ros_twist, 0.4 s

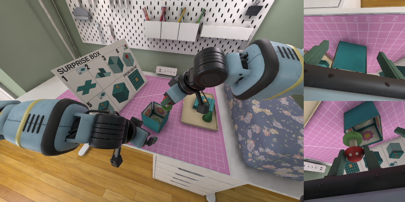R 547 -100 155, 38 31 -87, -63 78 0, 40. L 466 11 64, 42 -33 -84, 62 78 0, 110. Base. Camera 240 -7 466, 70 -6 -71, -9 -100 0

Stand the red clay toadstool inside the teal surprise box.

right_twist: {linear: {x: 0.005, y: 0.099, z: -0.014}, angular: {x: 0.00, y: -0.01, z: 0.49}}
right_gripper: {position: 0.033}
left_twist: {linear: {x: 0.000, y: 0.000, z: 0.000}, angular: {x: 0.00, y: 0.00, z: 0.00}}
left_gripper: {position: 0.110}
cmd_vel: {linear: {x: 0.000, y: 0.000}, angular: {z: 0.000}}
